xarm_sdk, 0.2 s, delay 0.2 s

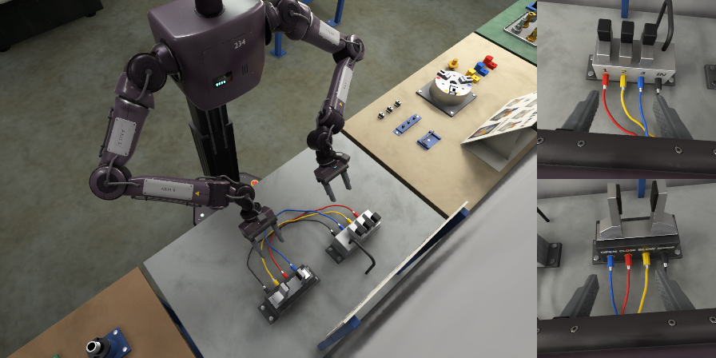R 535 -140 169, 67 5 -74, 8 -100 0, 70. L 517 174 171, 66 3 -75, 6 -100 0, 67. Base. Camera 839 -374 1209, -42 31 -85, 58 81 0
right.set_servo_cartesian([534.7, -140.0, 168.5, -180.0, -42.6, 4.5])
right.set_gripper_position(542)
left.set_servo_cartesian([516.8, 174.5, 170.6, 179.7, -41.2, 3.4])
left.set_gripper_position(517)
base.move(0.0, 0.0, 0.0)

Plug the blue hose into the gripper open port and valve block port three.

right.set_servo_cartesian([510.8, -164.6, 207.2, -180.1, -42.4, 4.5])
left.set_servo_cartesian([490.7, 197.1, 210.0, 179.9, -41.1, 3.4])
left.set_gripper_position(538)
base.move(-0.2, 0.0, 0.0)
